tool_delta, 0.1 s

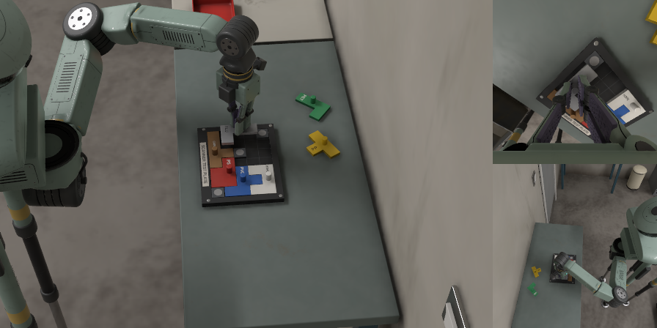R -17 1306 1278, 0 100 0, 77 0 -64, 10. Base. Camera 2262, 0 75 66, 100 0 0

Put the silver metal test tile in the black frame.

R502496508500500500496 B500500500
